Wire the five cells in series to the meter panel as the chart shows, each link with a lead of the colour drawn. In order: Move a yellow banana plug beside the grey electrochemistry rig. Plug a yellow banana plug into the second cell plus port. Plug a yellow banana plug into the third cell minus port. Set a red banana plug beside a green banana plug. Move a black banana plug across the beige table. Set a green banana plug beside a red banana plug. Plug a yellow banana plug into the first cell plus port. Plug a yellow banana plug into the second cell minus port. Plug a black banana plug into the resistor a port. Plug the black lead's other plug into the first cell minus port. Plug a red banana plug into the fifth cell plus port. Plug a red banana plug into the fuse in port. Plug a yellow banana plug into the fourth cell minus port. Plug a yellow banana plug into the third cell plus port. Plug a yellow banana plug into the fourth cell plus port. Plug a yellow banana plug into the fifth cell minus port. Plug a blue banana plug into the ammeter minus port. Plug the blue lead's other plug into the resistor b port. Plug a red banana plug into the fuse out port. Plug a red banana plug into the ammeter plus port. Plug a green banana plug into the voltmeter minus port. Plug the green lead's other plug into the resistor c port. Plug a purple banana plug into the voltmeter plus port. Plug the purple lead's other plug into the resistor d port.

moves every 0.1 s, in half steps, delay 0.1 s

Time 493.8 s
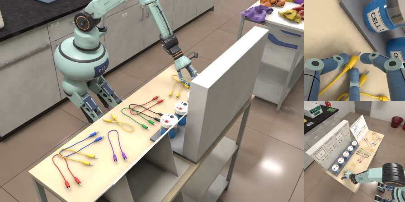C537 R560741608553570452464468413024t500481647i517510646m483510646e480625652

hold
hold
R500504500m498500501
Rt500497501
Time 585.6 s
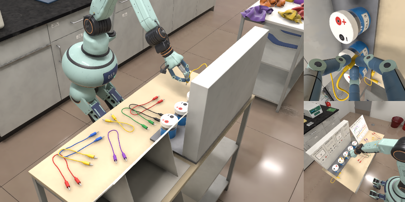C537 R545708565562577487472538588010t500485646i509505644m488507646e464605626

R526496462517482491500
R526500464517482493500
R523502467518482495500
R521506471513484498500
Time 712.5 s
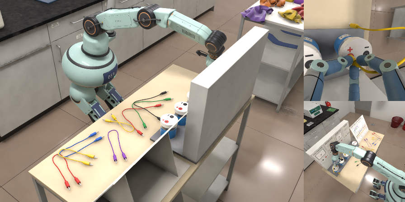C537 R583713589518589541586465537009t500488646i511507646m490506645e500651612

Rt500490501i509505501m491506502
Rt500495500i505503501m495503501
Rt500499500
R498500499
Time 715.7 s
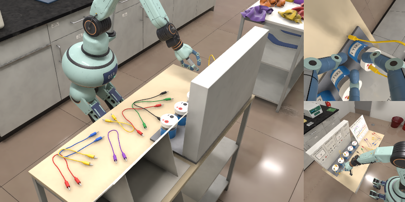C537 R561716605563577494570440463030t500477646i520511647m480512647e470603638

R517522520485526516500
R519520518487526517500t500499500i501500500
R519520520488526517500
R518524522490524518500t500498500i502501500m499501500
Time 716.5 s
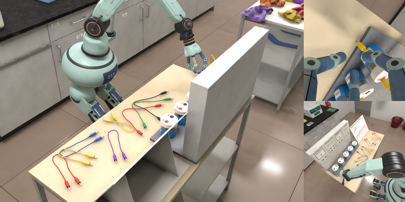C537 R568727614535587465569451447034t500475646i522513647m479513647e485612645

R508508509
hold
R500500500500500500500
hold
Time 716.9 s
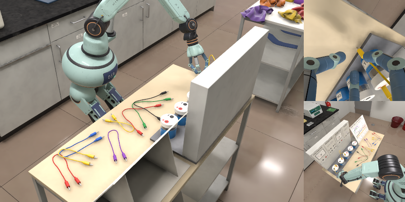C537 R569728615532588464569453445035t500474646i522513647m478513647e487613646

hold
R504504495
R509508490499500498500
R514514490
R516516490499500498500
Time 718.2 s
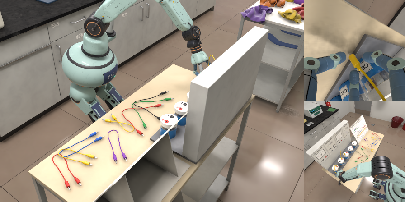C537 R577736609536585462567448446033t500475646i521512647m479512646e494621643

R503504497t500501500m500501500
Rt500500501i502501501m498501501
hold
hold
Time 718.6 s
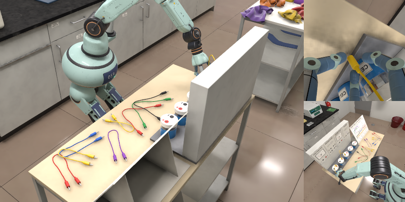C537 R577737608536585462566448446032t500476647i521512647m479512647e494621642

hold
R501504498t500501500i499499500m501499500
R499506498t500505498i495497498m506497498
Rt500504500i496498500m505498500
R498504499t500505498i494497497m506497497
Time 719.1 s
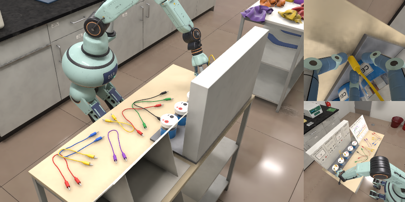C537 R577737608536585462566448446024t500480646i517510646m482510646e495622642

Rt500501501i499499501m501499501
Rt500503499i496498499m504497498
Rt500502501i499499502m501499502
Rt500503499i497498499m503498499
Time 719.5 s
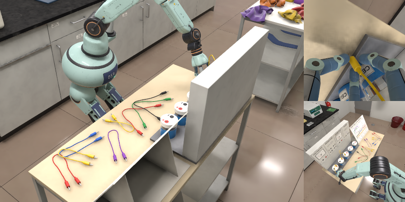C537 R577738608536585462566448446017t500483646i514508646m486508645e495622642

Rt500508497i491494495m510495495
Rt500502500i497499499m503499499
Rt500504499i495497498m505497498
Rt500506497i491496496m508495496
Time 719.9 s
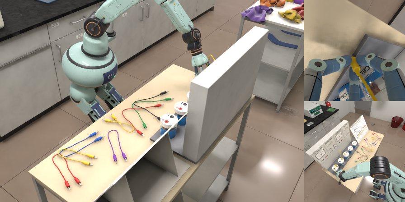C537 R577738608536585462566448446011t500486646i512506645m488507645e495622642

hold
Rt500509495i487493492m513493492
Rt500510494i486492491m515493491
hold
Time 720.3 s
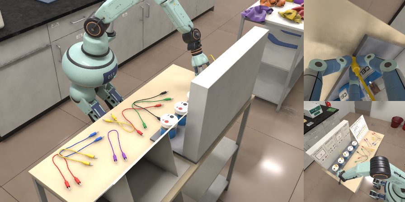C537 R577738608536585462566448446008t500487644i511505644m490505644e495622642

Rt500510495
Ri485493492
hold
hold
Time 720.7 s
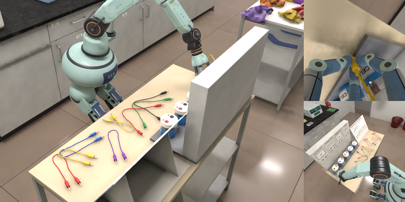C537 R577738608536585462566448446008t500488644i511505644m490505644e495622642

R499490502498498501500
R497480503495496503500
R495468503494492505500
R491460502493488508500
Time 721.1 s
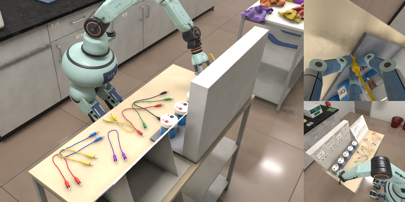C537 R576734608536585461569448450008t500487644i510505644m490505644e493619643

R492462498494486513500
R495466494493486515500
R494468492495486517500
R490466491497486518500
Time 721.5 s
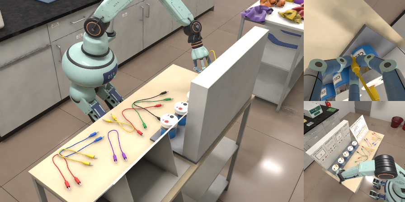C537 R575726607531587461579454460008t500488644i510505644m490505644e490616644

R488466486497486516500
R486468483498486514500
R487468481500486515500
R485470481502486515500
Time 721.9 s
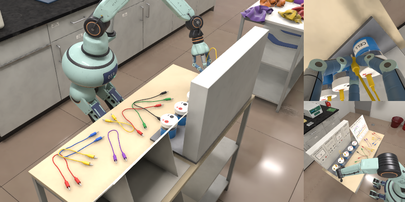C537 R572719604525589463588463470008t500488644i510505645m490505644e486613643

R486474479504484516500
R486474479506484514500
R486476477507484512500
R489478476507484512500
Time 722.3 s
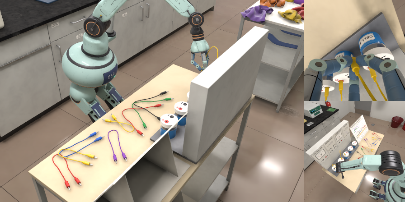C537 R568713600520593469594473480008t500488644i510505645m490505644e483612640

R490480472507484511500
R493480469508484509500
R493482467510484507500
R495486467511482505500
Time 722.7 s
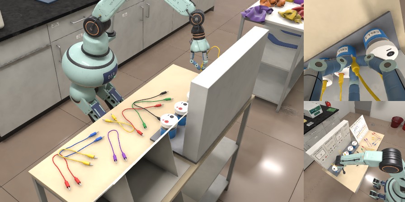C537 R566709594517596477598480490008t500488644i510505645m490505644e483612637

R500490466511480503500i485493490m514494492
R502492465511480503500
R507496462512478502500
R513498464513476498500
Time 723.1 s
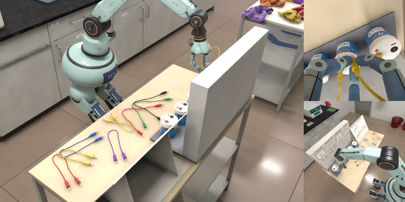C537 R567708587517598489599483503008t500488644i510505644m490505644e484615631

R515498463512474495500
R515500465512474493500
R519508466511476493500
R524516470509478492500
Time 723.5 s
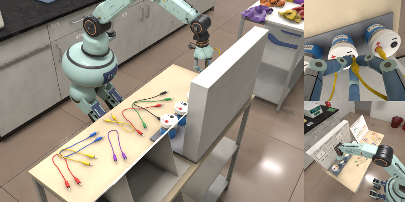C537 R570708579522598501595478520008t500488644i510505644m490505644e487621623

R522520477508482494500
R515518484506488495500t500511494i485492491m515492491
R509510492
hold
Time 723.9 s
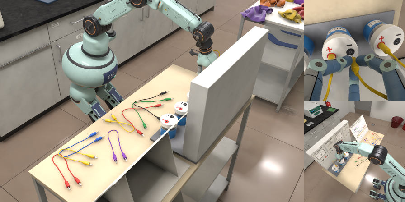C537 R574712576525597507592474528008t500488644i510505644m490505644e489628619

hold
hold
R498500501499500502500
R495500503500500506500
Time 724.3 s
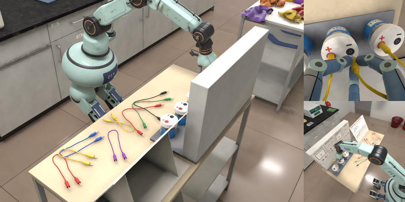C537 R574711576524597507593475528008t500488644i510505644m490505644e489627619

R497502503500500508500
R499504502500500508500
R499502502
hold
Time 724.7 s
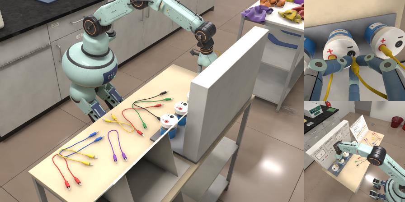C537 R573712576520598507594479528008t500488644i510505644m490505644e491629619

hold
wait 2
R501502498
hold
R501504498
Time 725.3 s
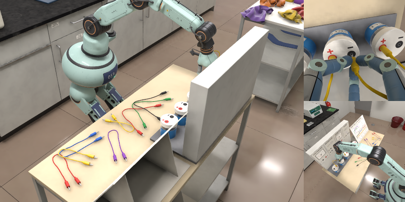C537 R573712576520598507594479528008t500488644i510505644m490505644e491629619

R500504500
R500504500
R499504502
R500504500
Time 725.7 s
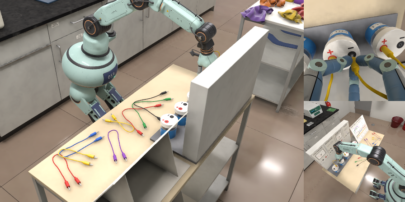C537 R573713576520598507594479528008t500488644i510505644m490505644e491630619

R500504500
R501506498
hold
R502504501
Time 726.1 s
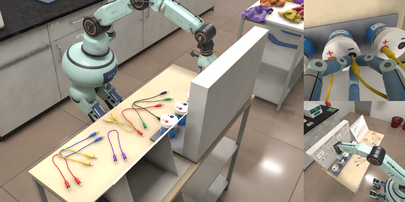C537 R573714576520598507594479528007t500488644i510505644m490505644e491630619

R501504502
R499504502
hold
R500500500
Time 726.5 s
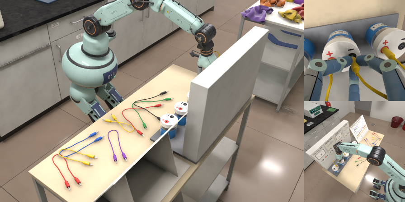C537 R573714576520598507594479528007t500488644i510505644m490505644e491630619

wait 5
Rt500512493i483491489m517491489
R500502500t500516491i479488485m521489486
R500504500i478488485m521488485
R498506501
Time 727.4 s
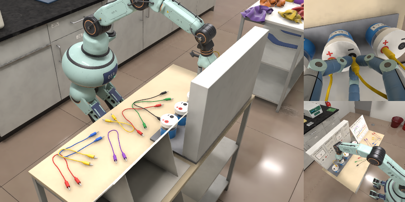C537 R573714576520598507594479528007t500488644i510505644m490505644e491630619

R498508499t500516491
R500508500
R500510500
R498508499
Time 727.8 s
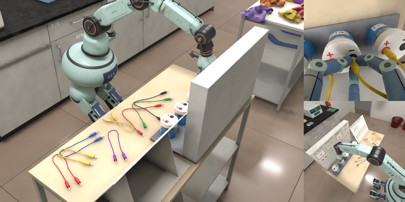C537 R573715576520598507594479528007t500488644i510505644m490505644e491630619

R498508499
R498510499
R498512499
R500514500
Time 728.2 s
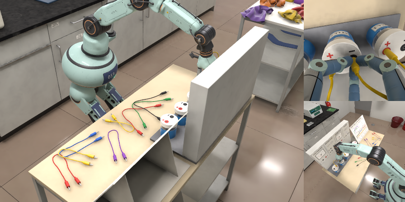C537 R573716576520598507594479528007t500489644i510506644m490505644e491630618

R500516500
R498516499
R498516499
R500516500
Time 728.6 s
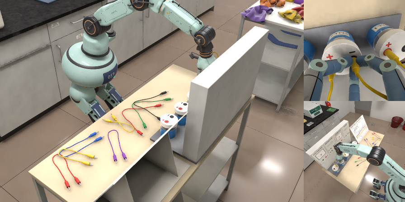C537 R573717576520598507594479528007t500489644i510506644m490505644e492631618

R500516500
R500516500
R500518500
hold
R500518500501500502500
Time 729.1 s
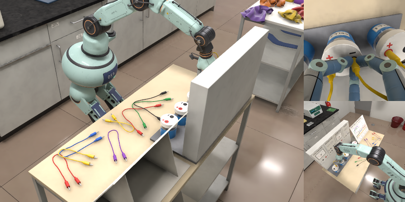C537 R573717576520598507594479528006t500489644i510506644m490506644e492631618

hold
R502502499500500500500
hold
hold
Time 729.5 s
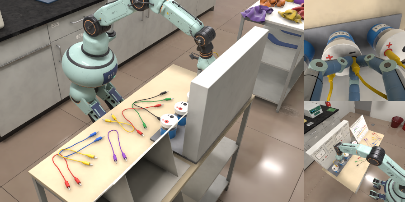C537 R573717576520598507594479528007t500489644i510506644m490505644e492631618

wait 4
R500502500
R500500500
R501496498
R501494498
hold
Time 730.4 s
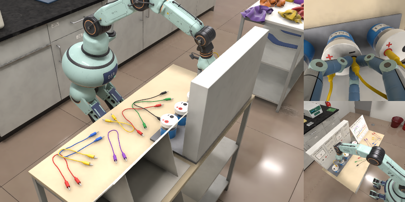C537 R573717576520598507594479528007t500488644i510505645m490505644e492631618

R500494500
hold
R500496500
R500498500
hold
hold
R501500498
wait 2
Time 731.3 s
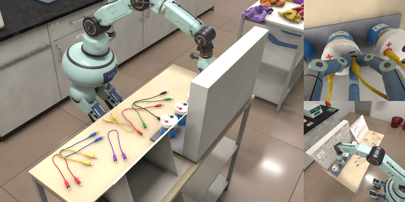C537 R573717576520598507594479528007t500488644i510505645m490505644e492631618

hold
Rt500509495i486493491m513493492
Rt500496500i500501499m499501499
Rt500489502i509506502m490507502
Rt500488502i511507502m488508502
Rt500489502i511507502m489507503
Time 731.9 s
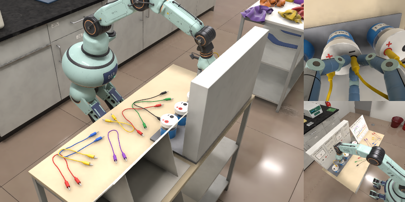C537 R573716576520598507594479528022t500481645i517509646m483510645e492631618

Rt500491502i505503501m495503502
Ri501501500m499500501
Rt500493502
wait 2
R496502501t500494503
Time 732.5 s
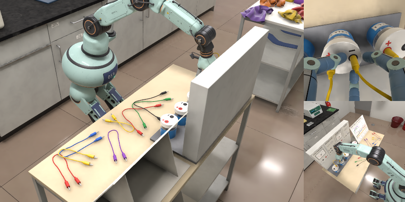C537 R574716576520598507594479528032t500476646i521512647m479512647e492631618

R494498500
R490490497
R489484497
R484474497t500502499
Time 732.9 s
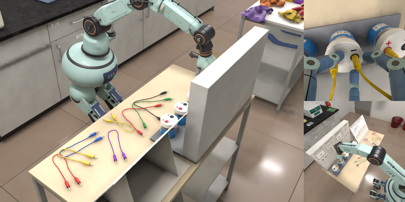C537 R572714575520598507594479528036t500471648i521512647m479512647e490629619

R478466496t500504498
R478460496t500505498
R478464496
R476472497501502502500
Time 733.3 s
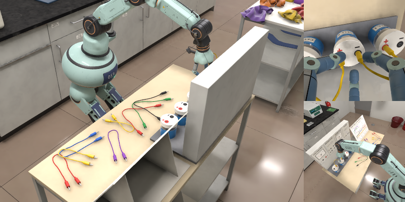C537 R567706574520598507594479528033t500475647i521512647m479512647e486624620

R468484501
R453486511501500504500
R439486521500498506500
R448490513493488502500
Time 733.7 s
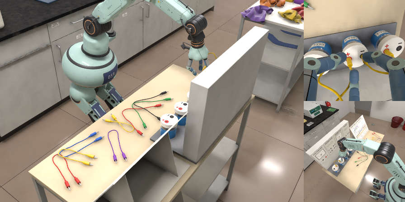C537 R558703577518598507594481528033t500476646i521512647m479512647e480616623

R465496500484478497500t500504500i496498500m503498500
R473500492478472497500t500505498i493496497m508496497
R474500490478472497500t500503500i497498500m503499499
R471502491478472497500t500505498i493496497m508496496
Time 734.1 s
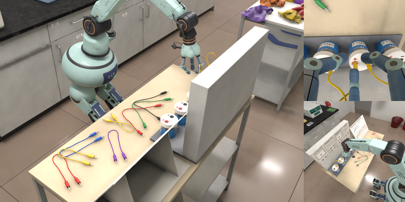C537 R551702575520598497587484547022t500480645i517510645m484509645e474610627

R466506490478472497500t500498501i502501501m498501501
R462508488477470499500t500503499i495497498m506497498
R462510486479472502500t500498501i503502502m496502502
R462512486479472502500t500499501
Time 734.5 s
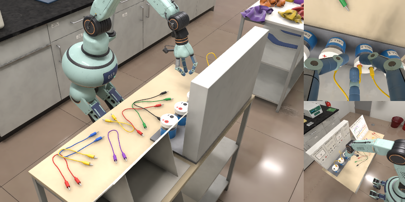C537 R543704573522596485574493567018t500482645i514508645m486508645e468605631

R463512485479472502500m496502502
R462514482478472504500
R464516481478472504500
R468518480478472504500
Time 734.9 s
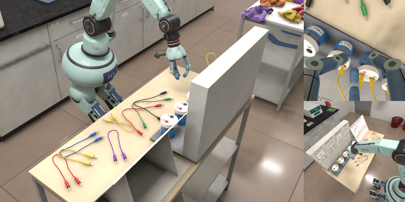C537 R535707569525594475558506581025t500480646i517510647m482510647e464602633

R468518480479472506500
R469518478479472506500
R472518475477472506500
R473518473477472506500
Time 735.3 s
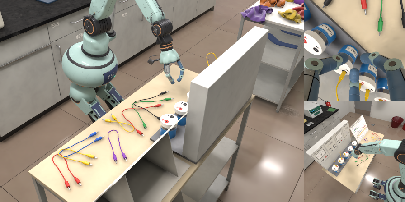C537 R529711563527590466539522589025t500480647i518510647m482510647e462601633

R475520473477472506500
R479518473479472506500
R480518471479472506500
R480520469477472506500
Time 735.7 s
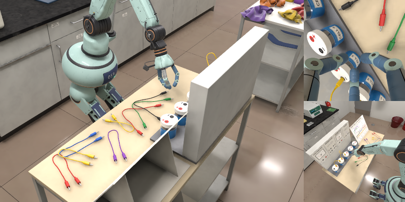C537 R524715557532585458518537591025t500480647i518510647m482510647e462602631

R480520469477474508500
R481518467479472508500
R481518467479472508500
R479522464477474508500
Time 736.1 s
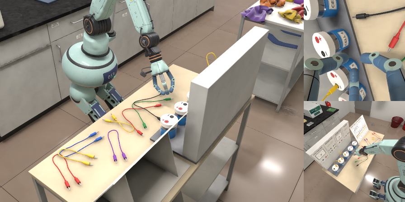C537 R520719550536580452497552585025t500480647i518510647m482510647e463604627

R479522464477474508500
R479522464476474509500
R485518468477474508500
R487520469477474508500
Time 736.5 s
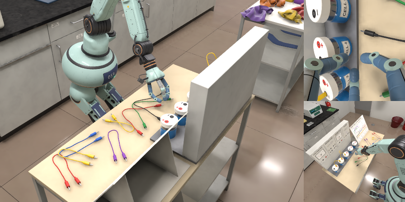C537 R516723543541574447477565572025t500480647i518510647m482510647e464607621

R487524467477474508500
R486532464479476508500
R486538464483478509500
R490536470486484506500
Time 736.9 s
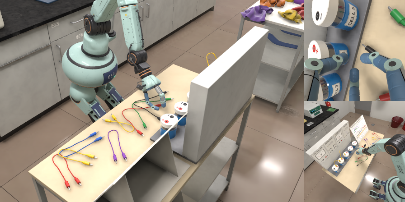C537 R514730535547568444460573556025t500480647i518510647m482510647e465613612

R494526477491490503500
R497514489
hold
R500500500498500499500
